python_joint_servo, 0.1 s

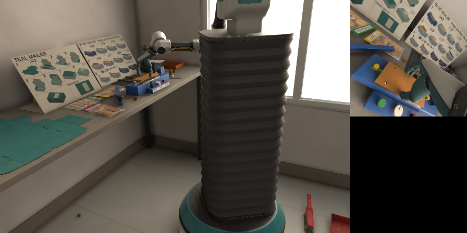R joints -7 24 102 -2 -67 47, 402 -413 871, 0 0 -100, 79 -61 0, 54, tips 15 10 125, 24 78 126, 7 80 126, -10 42 56, -22 42 51. Torso joints 459. Base. Camera 395 1231 1277, -9 -92 -38, -99 11 -5
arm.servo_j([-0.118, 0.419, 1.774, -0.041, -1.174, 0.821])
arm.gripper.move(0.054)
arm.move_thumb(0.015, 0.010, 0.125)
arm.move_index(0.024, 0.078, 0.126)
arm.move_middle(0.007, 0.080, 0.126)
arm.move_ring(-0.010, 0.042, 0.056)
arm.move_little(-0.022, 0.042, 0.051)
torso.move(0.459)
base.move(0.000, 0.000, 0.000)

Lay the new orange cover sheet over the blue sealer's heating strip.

arm.servo_j([-0.111, 0.417, 1.763, -0.041, -1.169, 0.818])
arm.gripper.move(0.039)
arm.move_thumb(0.016, 0.023, 0.124)
arm.move_index(0.023, 0.074, 0.125)
arm.move_middle(0.006, 0.073, 0.124)
arm.move_ring(-0.011, 0.042, 0.056)
